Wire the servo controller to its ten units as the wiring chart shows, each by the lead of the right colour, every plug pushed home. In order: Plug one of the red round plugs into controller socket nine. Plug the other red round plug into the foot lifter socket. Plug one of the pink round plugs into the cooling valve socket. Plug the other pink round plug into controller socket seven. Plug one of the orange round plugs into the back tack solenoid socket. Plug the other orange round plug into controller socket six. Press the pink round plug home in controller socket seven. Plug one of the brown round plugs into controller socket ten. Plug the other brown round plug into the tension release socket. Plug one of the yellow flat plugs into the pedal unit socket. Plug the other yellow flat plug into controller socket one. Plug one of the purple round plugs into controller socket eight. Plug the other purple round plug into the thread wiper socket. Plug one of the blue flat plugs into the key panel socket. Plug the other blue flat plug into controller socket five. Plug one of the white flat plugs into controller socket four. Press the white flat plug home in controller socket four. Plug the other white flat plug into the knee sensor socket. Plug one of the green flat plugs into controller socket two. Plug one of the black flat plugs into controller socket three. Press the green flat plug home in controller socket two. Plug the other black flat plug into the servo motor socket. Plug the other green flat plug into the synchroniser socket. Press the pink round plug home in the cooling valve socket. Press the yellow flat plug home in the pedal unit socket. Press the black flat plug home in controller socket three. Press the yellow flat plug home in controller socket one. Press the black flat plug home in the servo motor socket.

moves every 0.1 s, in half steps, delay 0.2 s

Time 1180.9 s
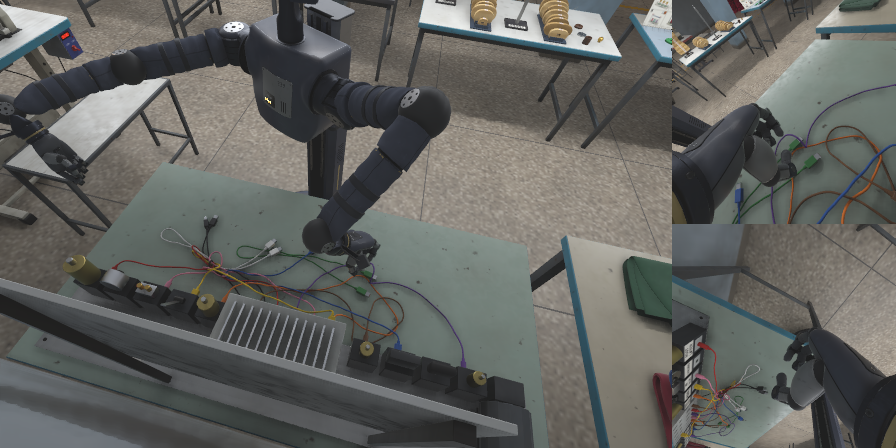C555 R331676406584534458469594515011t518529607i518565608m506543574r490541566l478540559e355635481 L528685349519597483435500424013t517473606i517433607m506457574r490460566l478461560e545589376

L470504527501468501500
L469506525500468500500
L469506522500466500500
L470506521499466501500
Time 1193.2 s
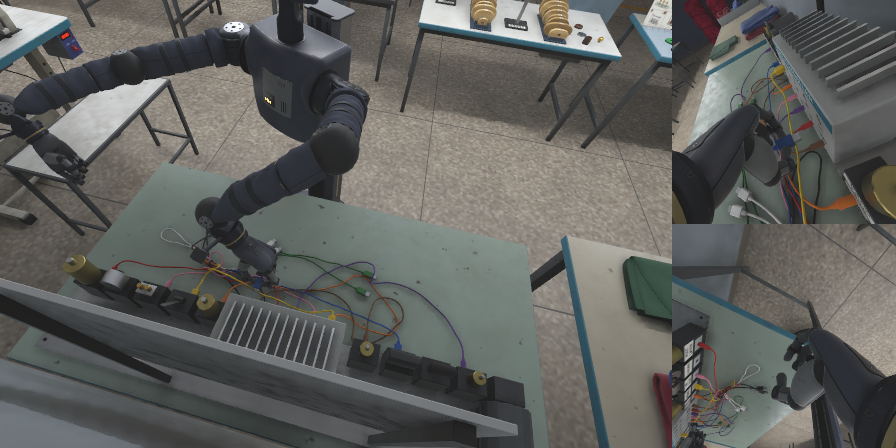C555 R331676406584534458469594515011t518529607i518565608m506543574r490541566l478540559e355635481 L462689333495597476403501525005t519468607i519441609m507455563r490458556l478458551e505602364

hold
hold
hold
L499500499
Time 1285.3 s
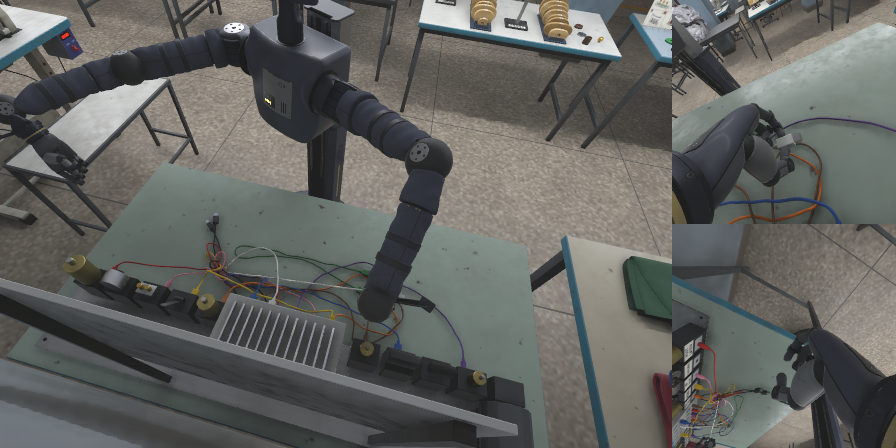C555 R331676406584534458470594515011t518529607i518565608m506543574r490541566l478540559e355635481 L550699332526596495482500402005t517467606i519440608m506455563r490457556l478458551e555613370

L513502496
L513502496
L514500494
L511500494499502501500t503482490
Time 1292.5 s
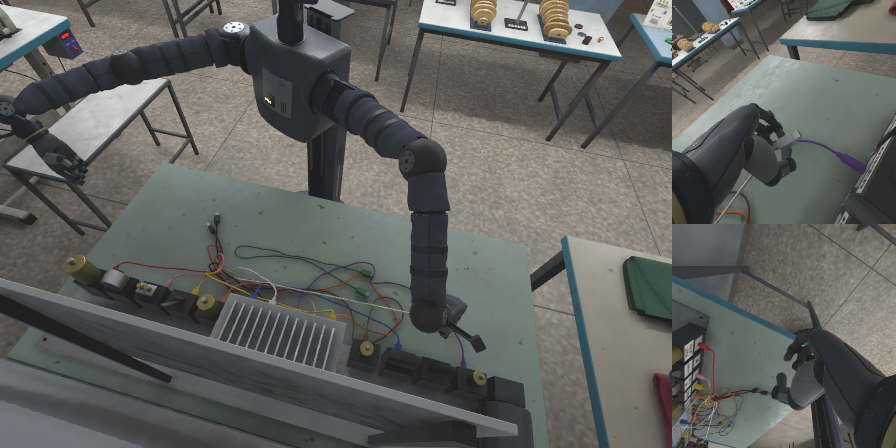C555 R331676406584534458470594515011t518529607i518565608m506543574r490541566l478540559e355635481 L585703313518597481428500430005t519468607i519440608m506455563r490457556l478458551e551610369

L492504497500528500500
L490504496500528500500
L490504493500526500500
L490504493501526501500
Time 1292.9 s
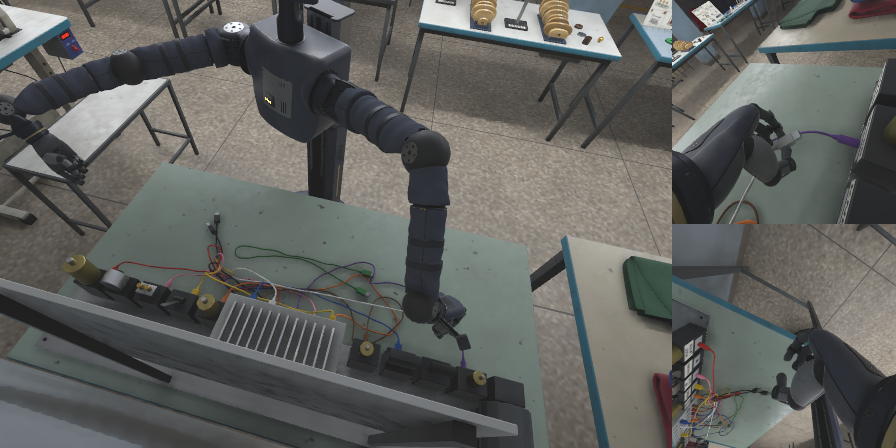C555 R331676406584534458470594515011t518529607i518565608m506543574r490541566l478540559e355635481 L583704312514597478415500447005t519468607i519440608m506455563r490457556l478458551e551606370

L492504494501528501500
L492502494500528500500
L490502493500528500500
L489502491500528500500e491486503
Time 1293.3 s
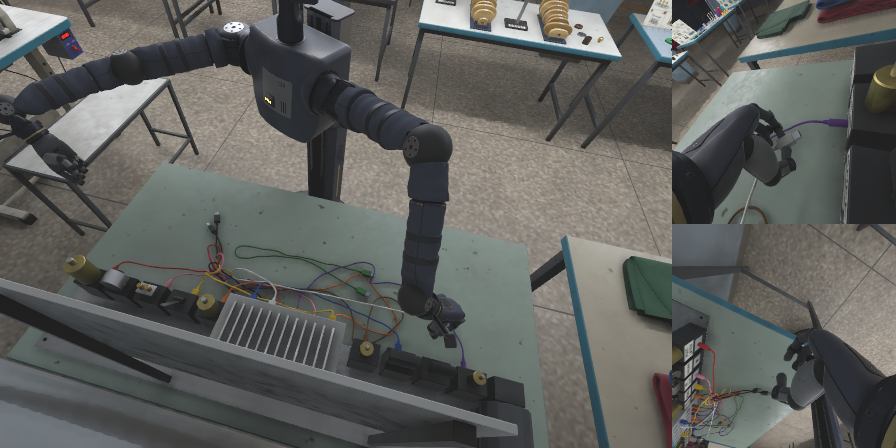C555 R331676406584534458470594515011t518529607i518565608m506543574r490541566l478540559e355635481 L581705310509597476406500465005t519468607i519440608m506455563r490457556l478458551e552604372

L489504491499528499500
L487504490499528499500
L487504490500528500500
L486504489500528500500
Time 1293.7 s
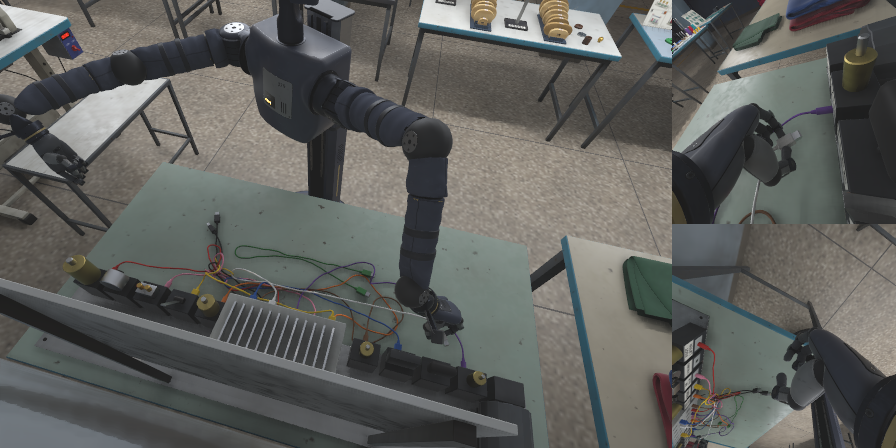C555 R331676406584534458470594515011t518529607i518565608m506543574r490541566l478540559e355635481 L578706308504597475401500485005t519468607i519440608m506455563r490457556l478458551e550601372

L489504489500528500500
L489504489500528500500
L487504487500528500500
L490504487500526500500
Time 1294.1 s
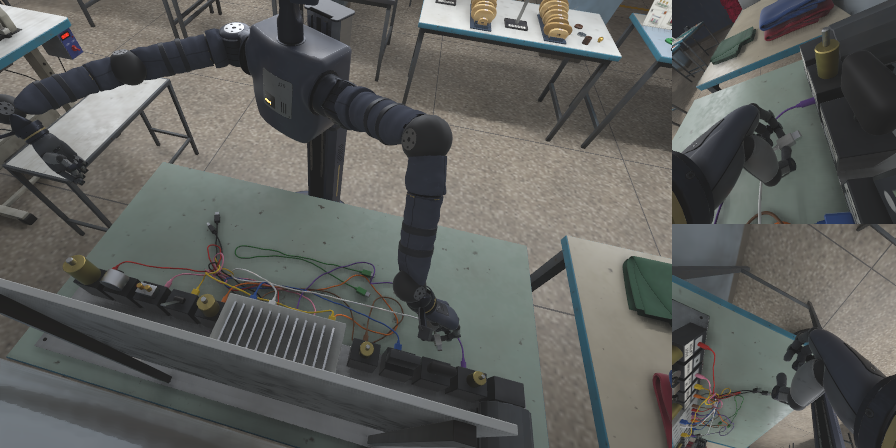C555 R331676406584534458469594515011t518529607i518565608m506543574r490541566l478540559e355635481 L575706306499597475400500506005t519468607i519440608m506455563r490457556l478458551e550600373

L492504489500522500500
L493504493500516500500
L496502496500510500500
L497500497500506500500
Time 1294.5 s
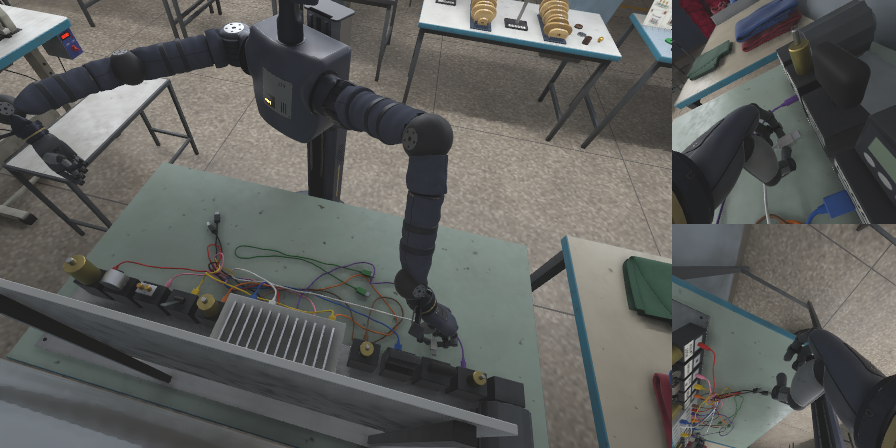C555 R331676406584534458469594515011t518529607i518565608m506543574r490541566l478540559e355635481 L573707303494597475403500524005t519468607i519440608m506455563r490457556l478458551e551600373

hold
hold
hold
hold
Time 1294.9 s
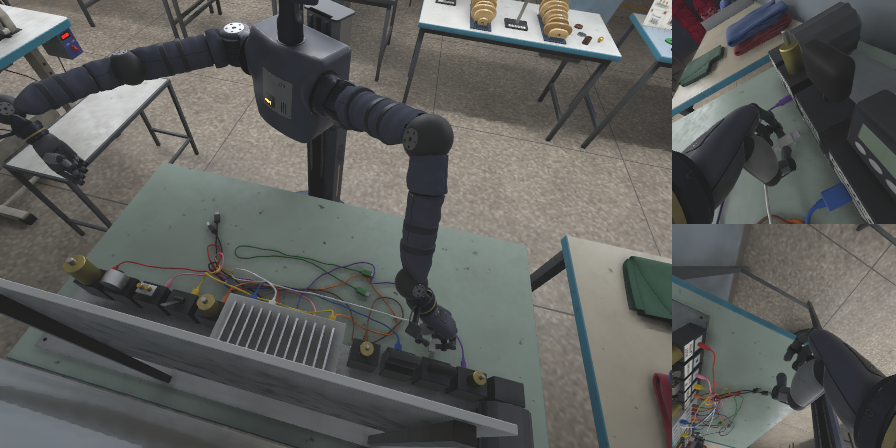C555 R331676406584534458469594515011t518529607i518565608m506543574r490541566l478540559e355635481 L572708303493597476404500528005t519468607i519440608m506455563r490457556l478458551e551600373

L501498499501500499500
L500498497501502499500
L499498493503502497500
L497498491503502497500
L499498490503504497500
L499498490504504499500
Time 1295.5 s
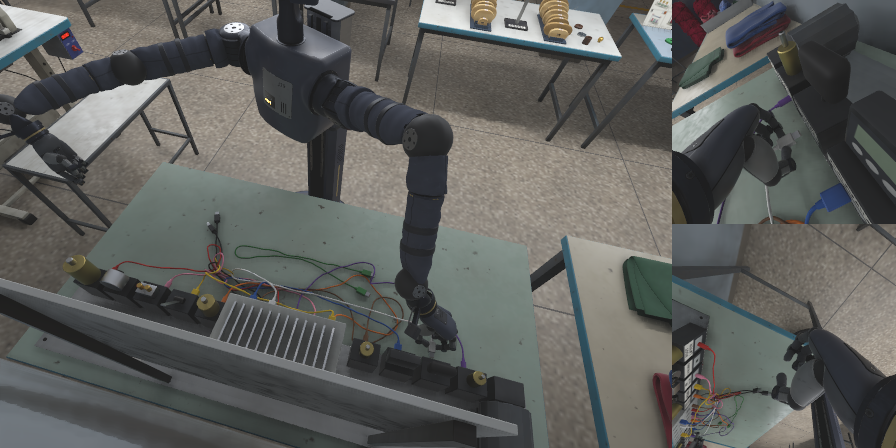C555 R331676406584534458469594515011t518529607i518565608m506543574r490541566l478540559e355635481 L572707302495597477404502528005t519468607i519440608m506455563r490457556l478458551e550601372

L499498493
L499498496501502499500t500481489
hold
hold
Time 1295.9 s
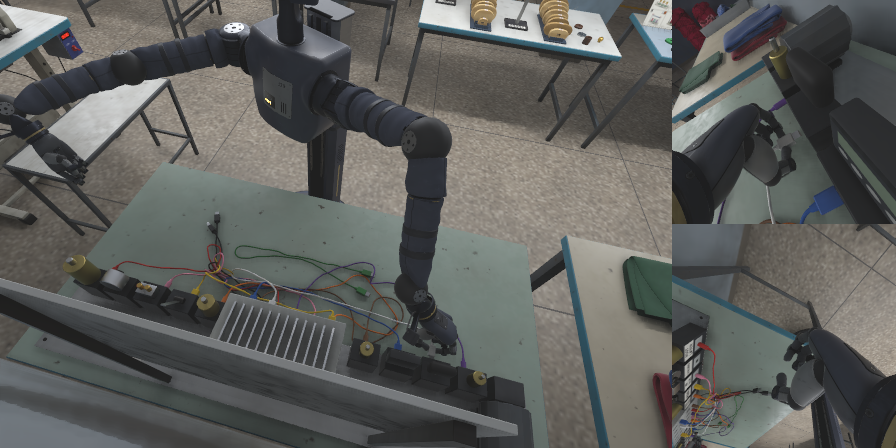C555 R331676406584534458469594515011t518529607i518565608m506543574r490541566l478540559e355635481 L572707300495598480405502530005t519468607i519440608m506455563r490457556l478458551e550602372

hold
L500500500
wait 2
L500500497
hold
L499500499497500500500
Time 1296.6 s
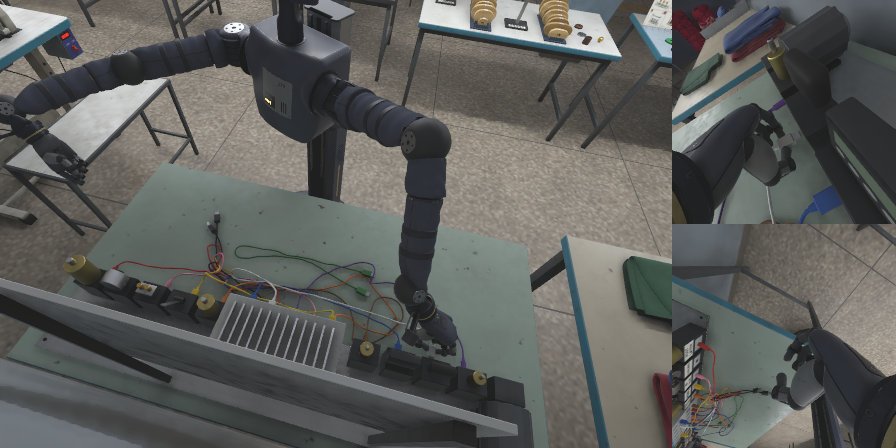C555 R331676406584534458469594515011t518529607i518565608m506543574r490541566l478540559e355635481 L572707300496598480405502531005t519467607i519440608m506455563r490457556l478458551e550602372

L499500499
L500500497499500499500
L499500496
hold
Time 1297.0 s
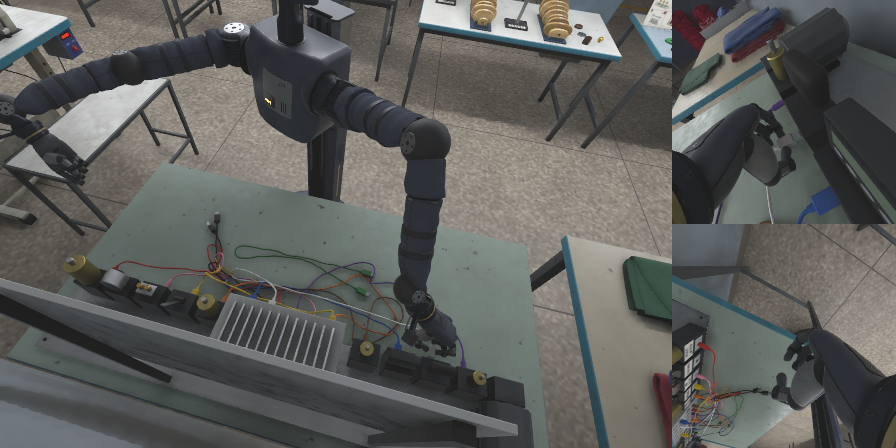C555 R331676406584534458469594515011t518529607i518565608m506543574r490541566l478540559e355635481 L571707299496598479405503531005t519467607i519440608m506455563r490457556l478458551e550602371

L500498497
L500498497
hold
L500500497
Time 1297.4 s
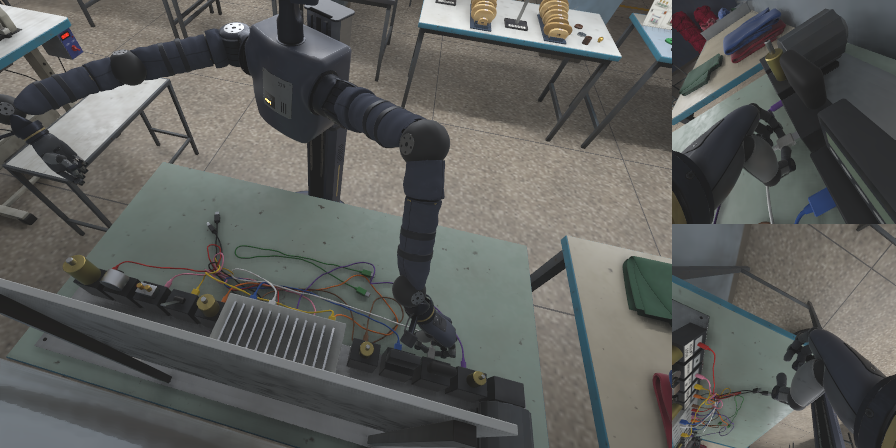C555 R331676406584534458469594515011t518529607i518565608m506543574r490541566l478540559e355635481 L571707298496598478405503531005t519467607i519440608m506455563r490457556l478458551e549602371

L499500496
L499500496
L497500494
hold
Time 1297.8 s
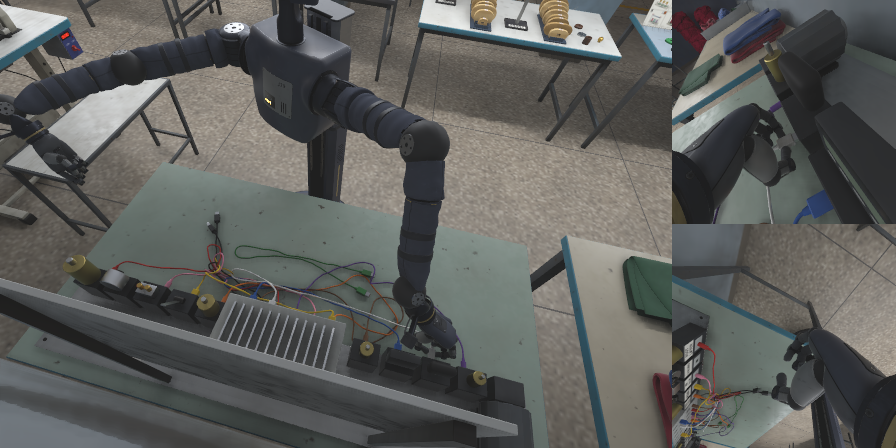C555 R331676406584534458469594515011t518529607i518565608m506543574r490541566l478540559e355635481 L571707298496598479405503531005t519467607i519440608m506455563r490457556l478458551e549603371

L500500500
hold
hold
hold
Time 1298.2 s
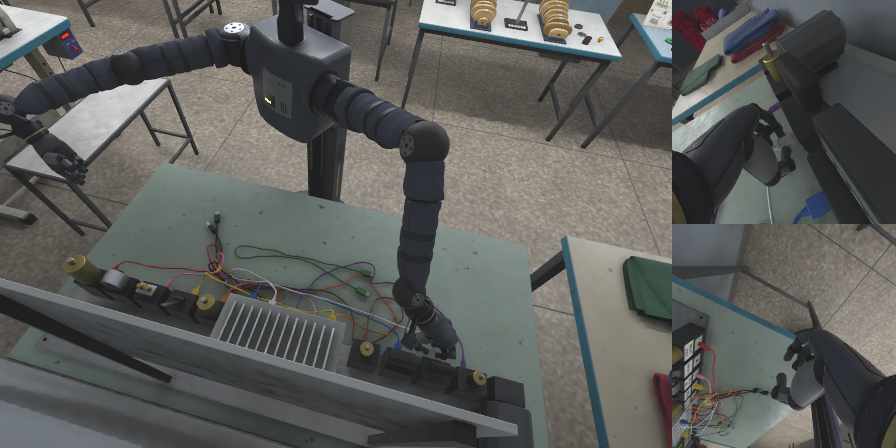C555 R331676406584534458469594515011t518529607i518565608m506543574r490541566l478540559e355635481 L571707298496598478405503531005t519467607i519440608m506455563r490457556l478458551e549603371

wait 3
L497500494
L496500490
L496498487
L496498487
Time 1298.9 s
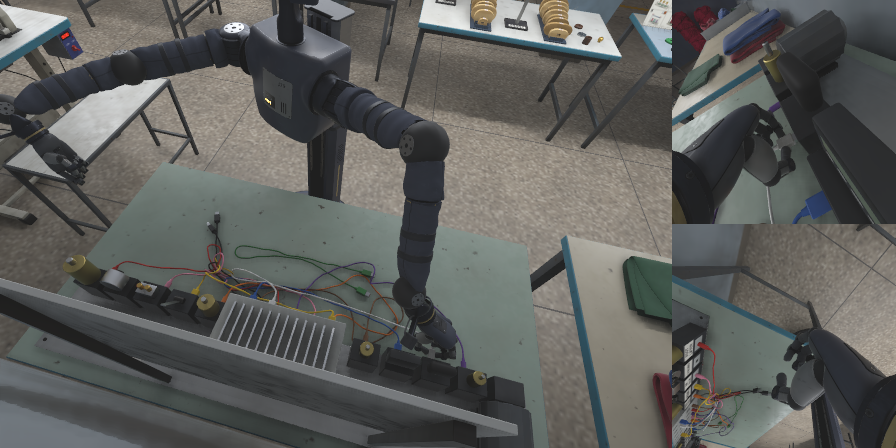C555 R331676406584534458469594515011t518529607i518565608m506543574r490541566l478540559e355635481 L571707297496598479405503531005t518467607i519440608m506455563r490457556l478458551e549604371

L496498487
L494498486
L494498486
L494500486
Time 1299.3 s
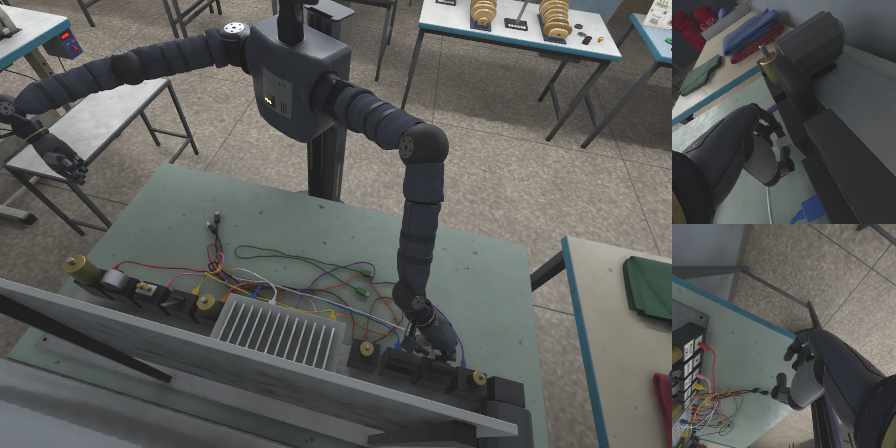C555 R331675406584534458469594515011t518529607i518565608m506543574r490541566l478540559e355635481 L571707296496598479405503530005t517467606i519440608m506455563r490457556l478458551e549605370

L494500486
L494498486
L494498486
L494498486
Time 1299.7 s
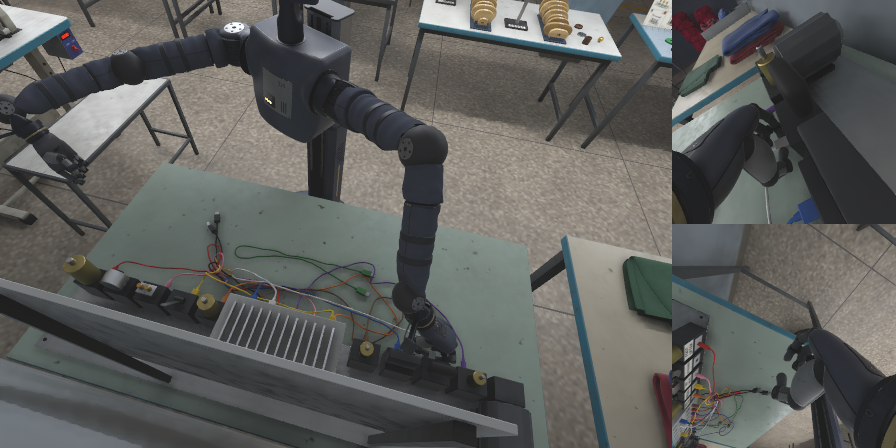C555 R331675407584534458469594515011t518529607i518565608m506543574r490541566l478540559e355635481 L571707295497598479405503530005t514467606i519440608m506455563r490457556l478458551e549605370

L494500486
hold
L493498484
hold
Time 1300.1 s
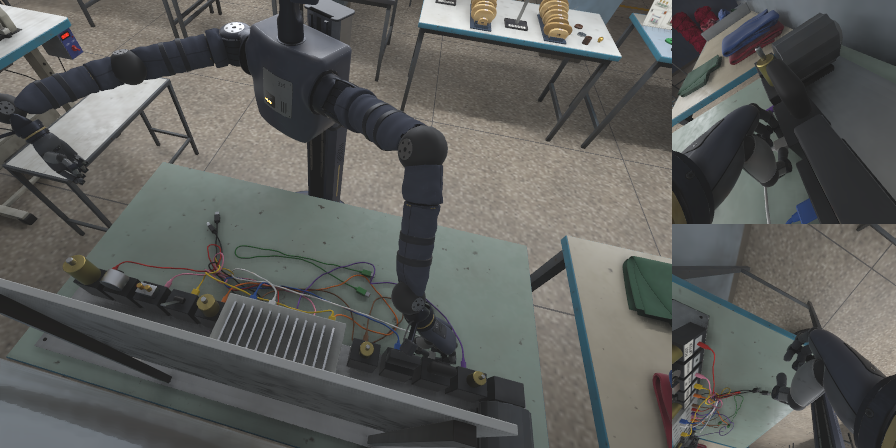C555 R331675407584534458469594515011t518529607i518565608m506543574r490541566l478540559e355635481 L571707295497598479405504530004t514467606i519440608m506455563r490457556l478458551e549606370

hold
L494500486
L494500486
L494500483t507482490
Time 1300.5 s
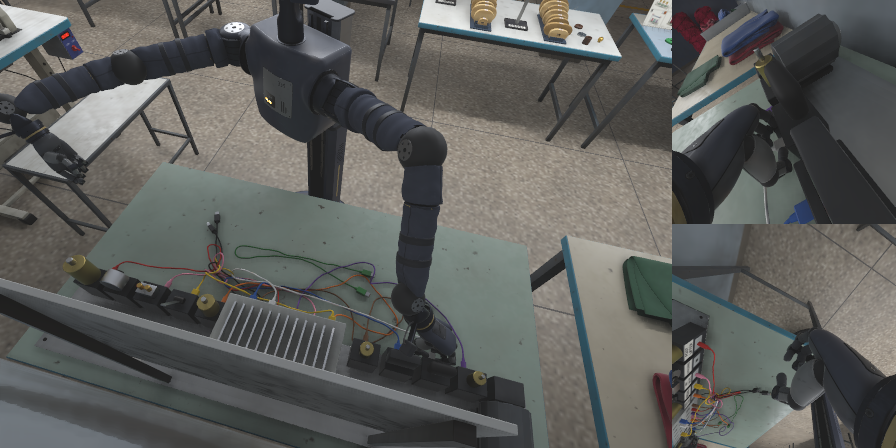C555 R331675407584534458469594515011t518529607i518565608m506543574r490541566l478540559e355635481 L570707294497598479405504530004t514467606i519440608m506455563r490457556l478458551e549606369

hold
Lt505482490
hold
hold
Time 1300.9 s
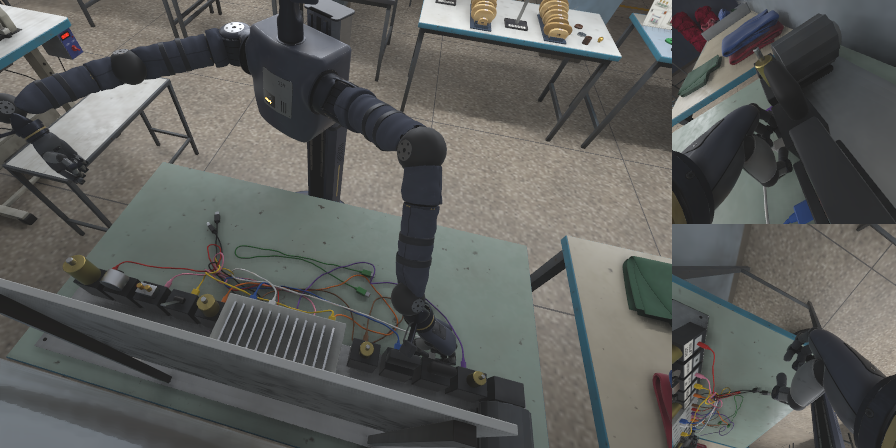C555 R331675407584534458469594515011t518529607i518565608m506543574r490541566l478540559e355635481 L570707294497598479405503530005t514467606i519440608m506455563r490457556l478458551e549606369

L496498487
L496498493
L497500497
L500500503
L500500508
L501500510
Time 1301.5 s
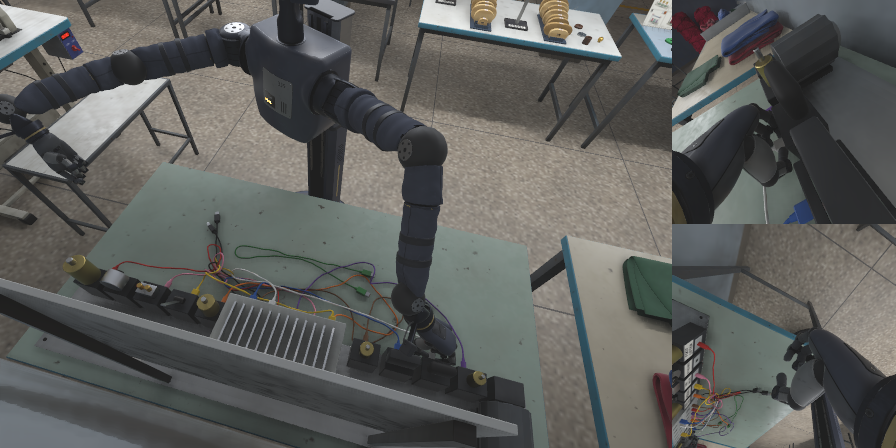C555 R331676406584534458469594515011t518529607i518565608m506543574r490541566l478540559e355635481 L570707294496598478405503531005t515467606i519440608m506455563r490457556l478458551e549605370

L503500511
R500500500 L504500510
hold
R501498501 L503500506
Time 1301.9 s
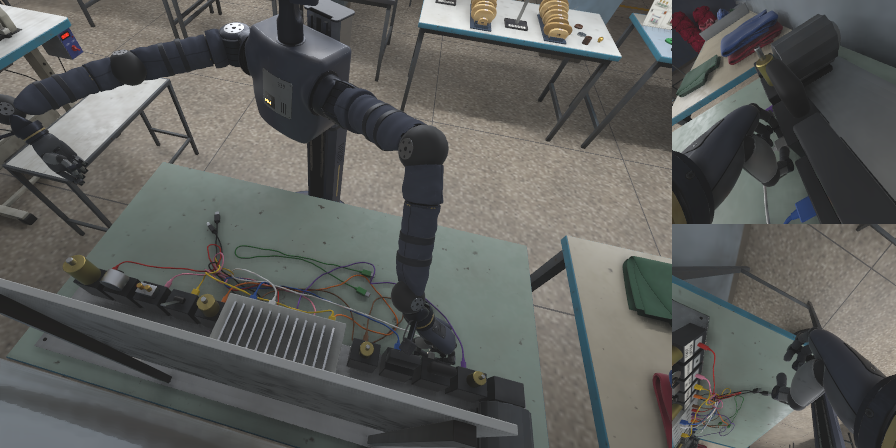C555 R331676406584534458469594515011t518529607i518565608m506543574r490541566l478540559e355635481 L570707295496597478405503531005t517467606i519440608m506455563r490457556l478458551e549604370

hold
R500498503
hold
hold
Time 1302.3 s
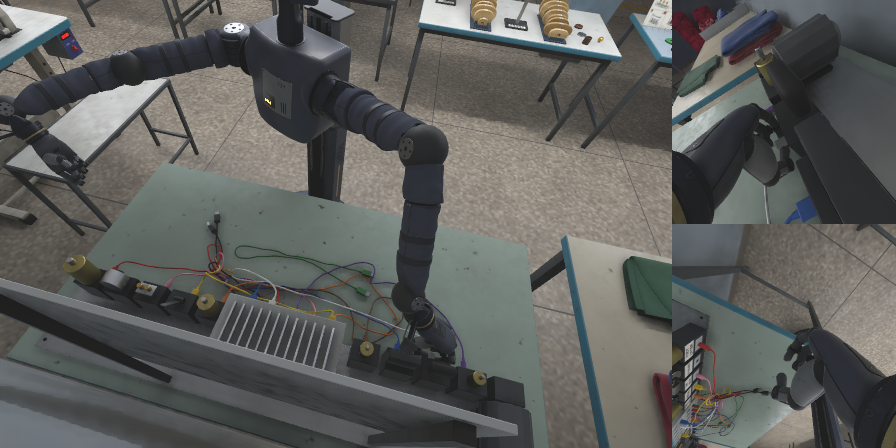C555 R331676406584534458469594515011t518529607i518565608m506543574r490541566l478540559e355635481 L570707295496598478405503531005t517467606i519440608m506455563r490457556l478458551e549604370

R499500504 L500498503500500500500
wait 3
L499498501
hold
hold
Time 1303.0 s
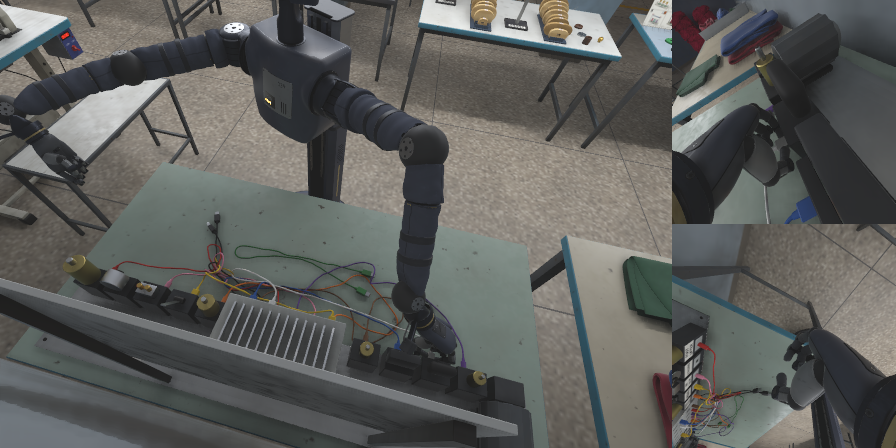C555 R331676406584534458469594515011t518529607i518565608m506543574r490541566l478540559e355635481 L570707295496598478405503531005t517467606i519440608m506455563r490457556l478458551e549604370

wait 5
Lt501482489
Lt501489494i502512493
L501500504t500498499i500502499
Lt500501500i500499500
L503500503t500503501i499498500
Lt500504500i500497499
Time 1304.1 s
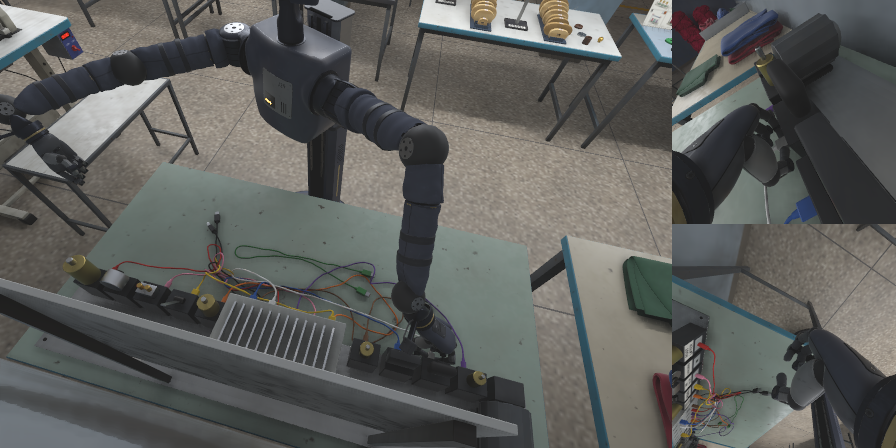C555 R331676406584534458469594515011t518529607i518565608m506543574r490541566l478540559e355635481 L570707295496598478405503531006t517467606i519439609m506455563r490457556l478458551e549604370

Lt499506500i499494500m500501502r500501501l500501501
L501500501t500504500i499495500m500501505r500501502l500500503
R501500499 L501500501500498500500t500501500i499498500m500500506r500502506l501502505
R500500500 Lm500500506r500501504l500501503
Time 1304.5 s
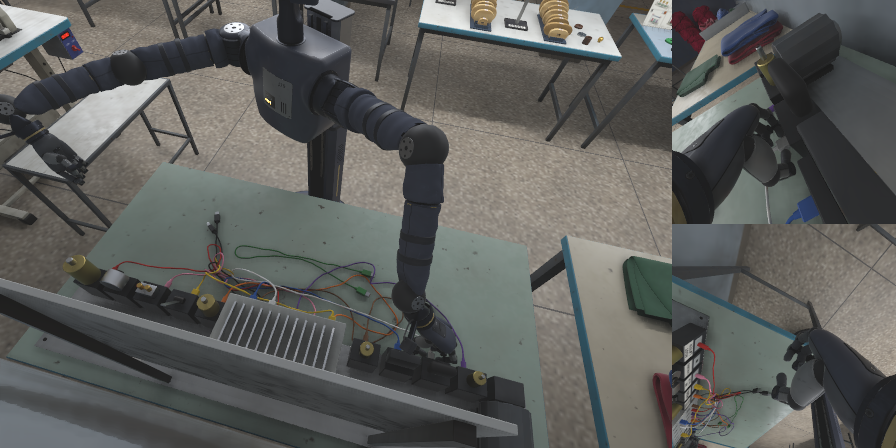C555 R331676406584534458469594515011t518529607i518565608m506543574r490541566l478540559e355635481 L570707295496598478405503531014t517473607i518433609m506456565r490458557l478459552e549604370

L500500500500500500500m500500506l501502503
L500498500m500501505r500502503l501501503
L500494503r500502503
L500490503i500500499r500501503l500500502
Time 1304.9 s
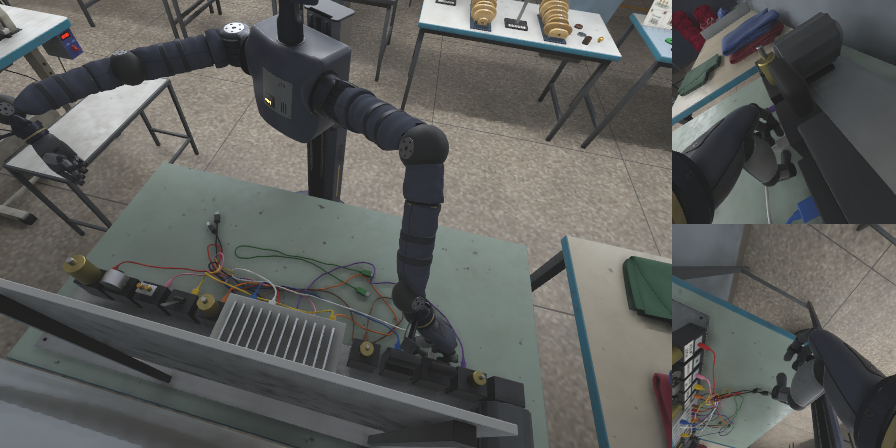C555 R331676406584534458469594515011t518529607i518565608m506543574r490541566l478540559e355635481 L570707295496598478405503531013t517473606i517433608m506456573r490460562l479461557e550604370

L500484503
L500480503r500499501l500500501
L500476503r500499501
L501472507r500499501
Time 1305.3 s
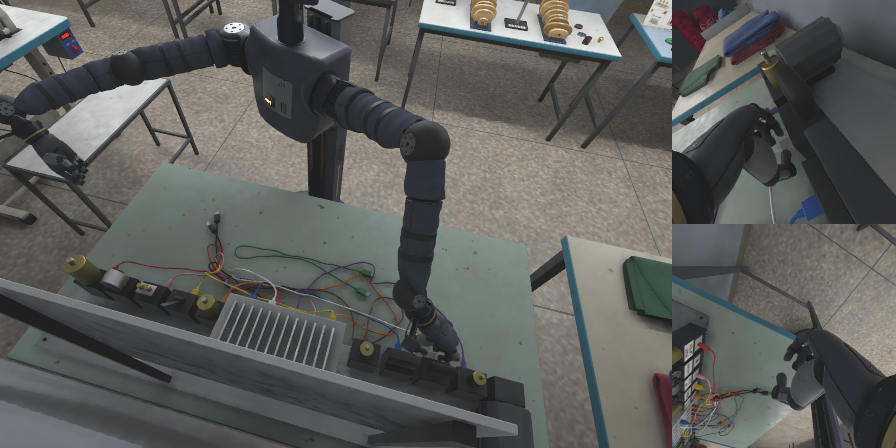C555 R331676406584534458470594515011t518529607i518565608m506543574r490541566l478540559e355635481 L571704296496598478405503531013t517473606i517433607m506457574r490461565l479461559e550602372

L504470516
L506472525
L508476531
L508482528
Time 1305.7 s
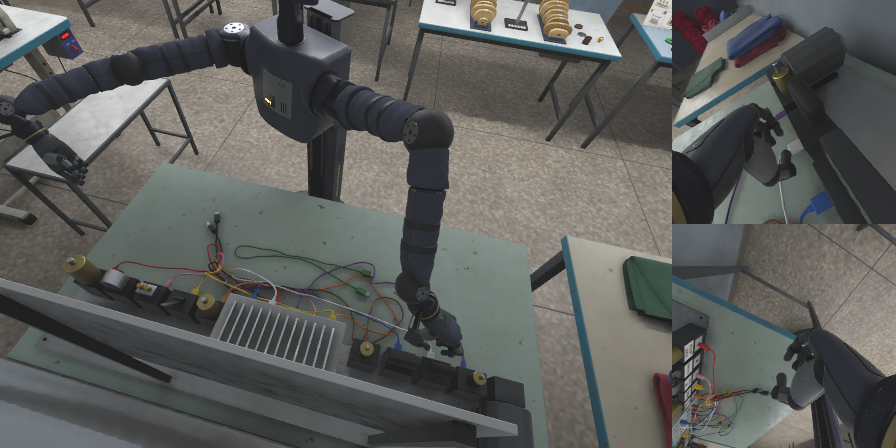C555 R331676406584534458470594515011t518529607i518565608m506543574r490541566l478540559e355635481 L571698299496598478405503531013t517473606i517433607m506457574r490460566l479461560e550596375

L506492517
hold
hold
hold
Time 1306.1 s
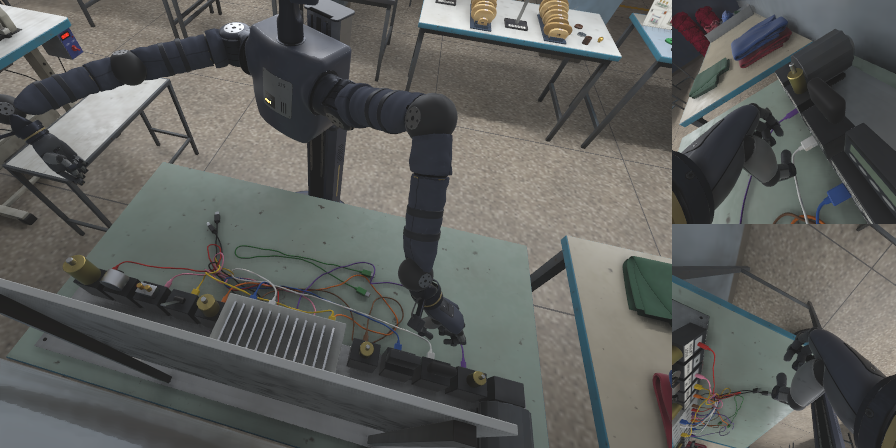C555 R331676406584534458470594515011t518529607i518565608m506543574r490541566l478540559e355635481 L572696303496598478405503531013t517473606i517433607m506457574r490460566l479461560e551592377

Le507504501
Le531512511
Le552522519
Le559530523
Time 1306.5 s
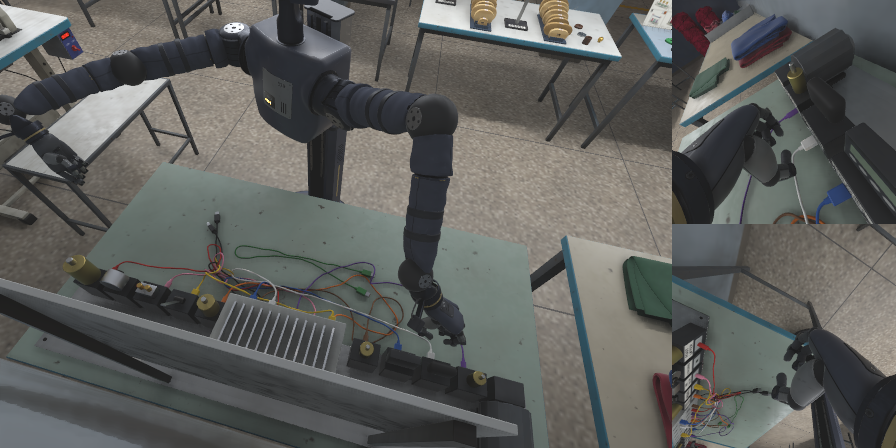C555 R331676406584534458470594515011t518529607i518565608m506543574r490541566l478540559e355635481 L572696303496598478405503531013t517473606i517433607m506457574r490460566l479461560e553593378

Le556536523
Le554538523
Le548540520
Le544540519
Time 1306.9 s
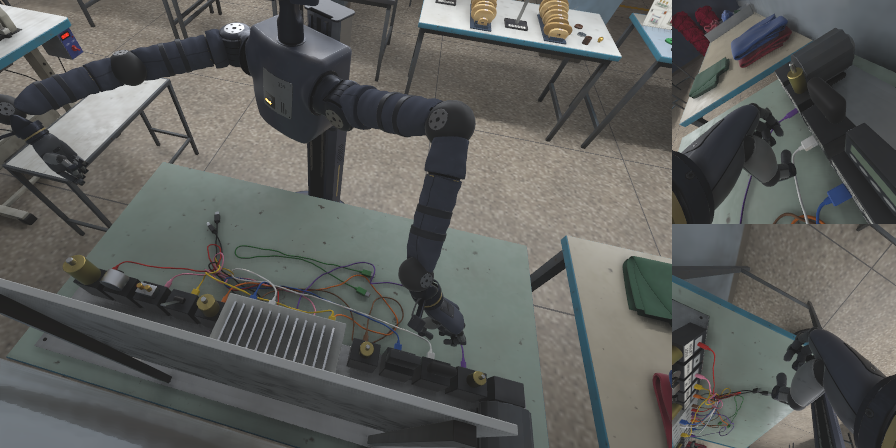C555 R331676406584534458470594515011t518529607i518565608m506543574r490541566l478540559e355635481 L573696303496598479405503531013t517473606i517433607m506457574r490460566l479461560e565600383

Le537542517
Le532540516
Le528540514
Le524536513
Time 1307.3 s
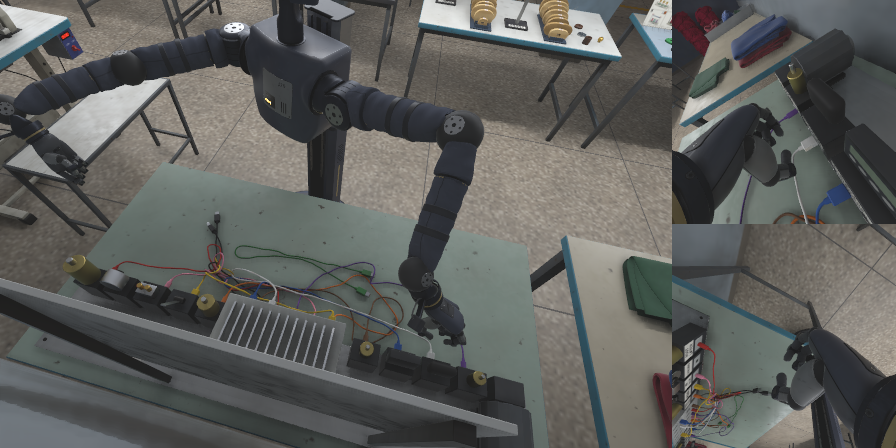C555 R331676406584534458470594515011t518529607i518565608m506543574r490541566l478540559e355635481 L573696303496598479405503531013t517473606i517433607m506457574r490460566l479461560e574609387

Le518534510
Le515530510
Le514528509
Le513526507
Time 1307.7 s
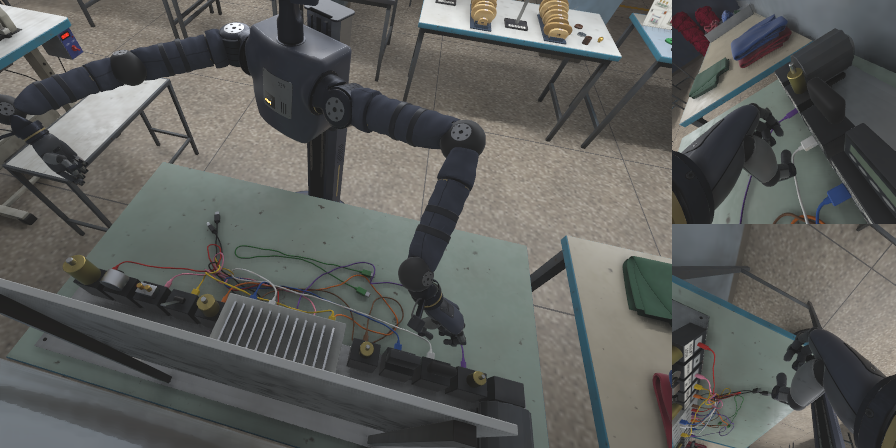C555 R331676406584534458470594515011t518529607i518565608m506543574r490541566l478540559e355635481 L572696303496598479405503531013t517473606i517433607m506457574r490460566l479461560e578616389

Le508522506
Le507522504
Le508520506
Le507518504
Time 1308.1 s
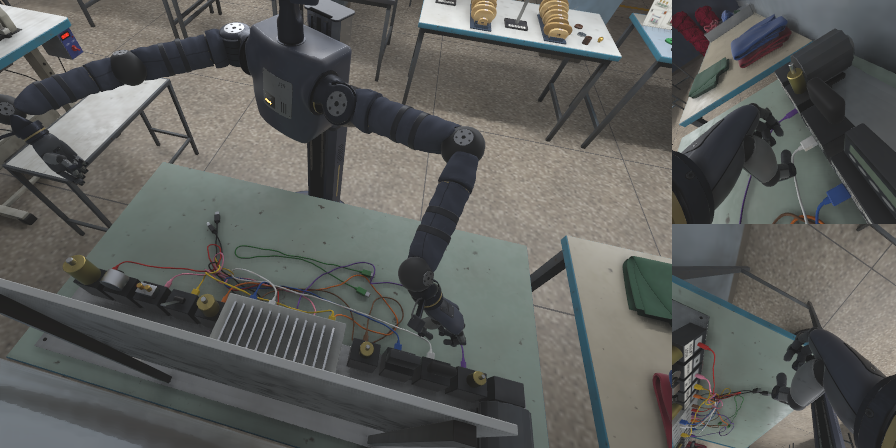C555 R331676406584534458470594515011t518529607i518565608m506543574r490541566l478540559e355635481 L573696303496598479405503530013t517473606i517433607m506457574r490460566l479461560e580621391

hold
Le506518506
hold
Le507520504
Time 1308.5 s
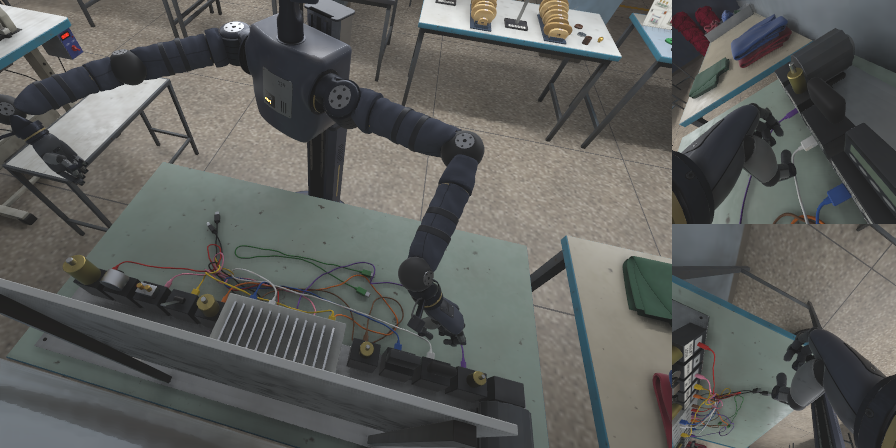C555 R331676406584534458469594515011t518529607i518565608m506543574r490541566l478540559e355635481 L573696303496598478405503531013t517473606i517433607m506457574r490460566l479461560e581625392

hold
R501500501 Le506518503
hold
Re500500500 Le503520503
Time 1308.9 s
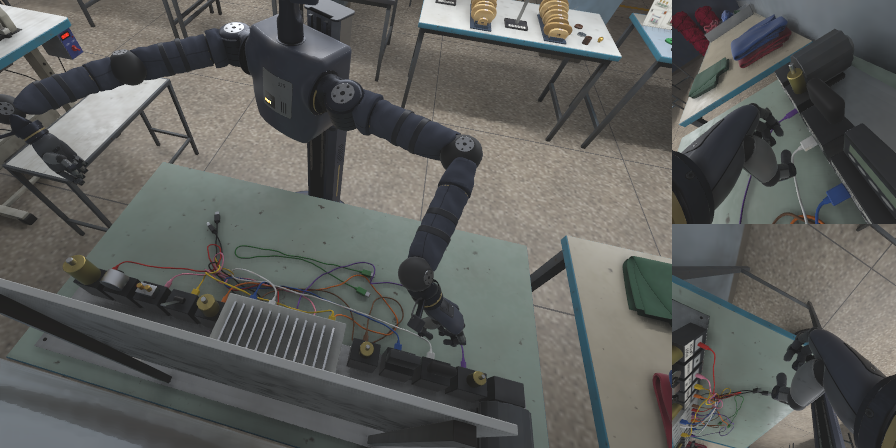C555 R331676406584534458469594515011t518529607i518565608m506543574r490541566l478540559e355635481 L573696303496598478405503531013t517473606i517433607m506457574r490460566l479461560e582628392

hold
hold
Re501500499 Le503516503
hold
